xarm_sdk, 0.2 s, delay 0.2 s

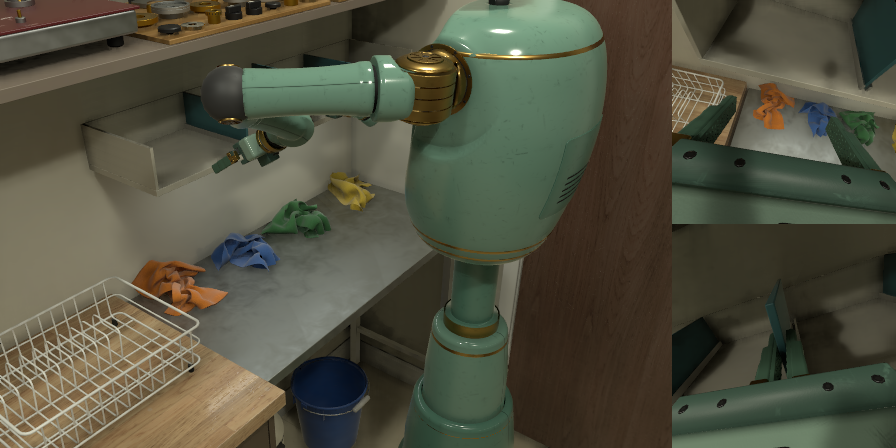R 632 -188 1355, 100 0 0, 0 -100 -9, 8. L 506 210 1330, 82 0 -57, 0 -100 0, 110. Base. Camera -524 1175 1919, 54 -69 -48, -79 -61 -1
right.set_servo_cartesian([631.7, -187.9, 1355.1, -87.8, -85.1, -92.2])
right.set_gripper_position(59)
left.set_servo_cartesian([506.4, 209.7, 1329.7, 179.9, -55.1, 0.0])
left.set_gripper_position(850)
base.move(0.0, 0.0, 0.0)

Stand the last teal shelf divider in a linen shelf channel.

right.set_servo_cartesian([637.3, -192.1, 1351.0, -84.2, -89.7, -95.8])
right.set_gripper_position(0)
left.set_servo_cartesian([505.9, 209.4, 1329.0, 179.9, -55.1, 0.0])
left.set_gripper_position(849)
